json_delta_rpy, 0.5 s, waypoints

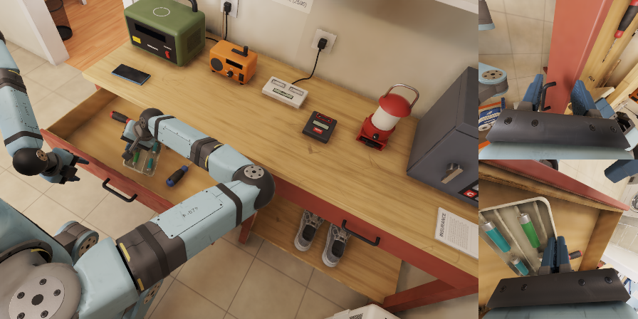R 491 22 142, -24 51 -83, -35 75 56, 2. L 338 113 123, 50 0 -87, 87 0 50, 50. Camera 115 -524 948, 54 21 -82, 48 -87 9

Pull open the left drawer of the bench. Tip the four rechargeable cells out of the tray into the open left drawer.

{"right": {"position": {"x": 18.8, "y": -48.2, "z": 28.5}, "rotation": {"roll": 31.5, "pitch": 14.0, "yaw": 3.7}, "grip": 0.00}, "left": {"position": {"x": -0.2, "y": -0.1, "z": 0.0}}}
